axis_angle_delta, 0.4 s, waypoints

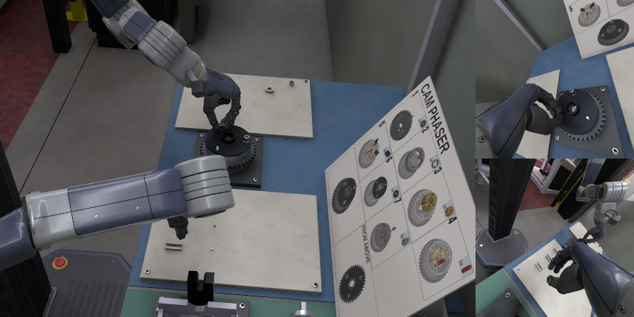R 387 -238 114, 1 0 -100, -34 94 0, 10, tips 15 35 125, 23 59 125, 6 60 125, -10 40 66, -21 39 60. L 431 86 71, 1 -1 -100, -87 -50 -1, 6, tips 15 -35 125, 24 -55 125, 7 -57 126, -10 -40 66, -21 -39 59. Base. Camera 487 -793 802, -1 73 -69, 100 6 4

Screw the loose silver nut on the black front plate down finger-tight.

right position: 0.0 0.0 0.0; gripper: 1.0; thumb: 0.0 0.1 0.0; index: 0.0 0.0 0.0; middle: 0.0 0.0 0.0; ring: 0.0 0.0 0.0; little: 0.0 0.0 0.0
left position: -0.1 0.0 -0.2; rotation: 0.01 0.01 -1.00 39.1; gripper: 0.0; thumb: 0.1 -1.8 -0.6; index: -0.2 0.7 -0.2; middle: -0.1 0.9 -0.4; ring: 0.0 0.0 -0.3; little: 0.0 0.0 -0.3
base: 0.0 0.0 0.0
